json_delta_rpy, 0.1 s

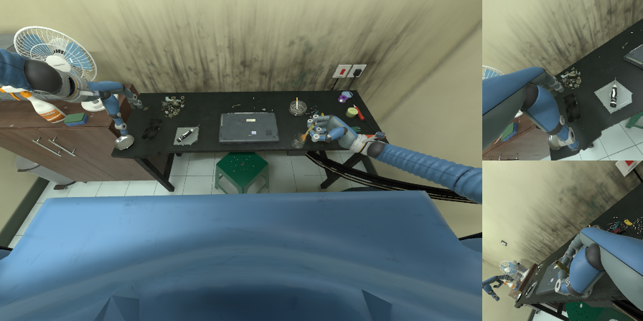R 633 -352 871, -1 99 -13, 100 0 -1, 4, tips 29 52 176, 33 93 179, 11 71 107, -19 67 96. L 652 499 956, 0 0 -100, -100 0 0, 146, tips 26 11 198, 42 -161 200, 11 -161 200, -18 -64 106. Camera 88 -2 1487, 51 -1 -86, -2 -100 0

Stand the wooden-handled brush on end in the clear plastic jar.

{"right": {"grip": 0.00, "index": {"index_x": -0.5, "index_y": 1.4, "index_z": 0.4}}}
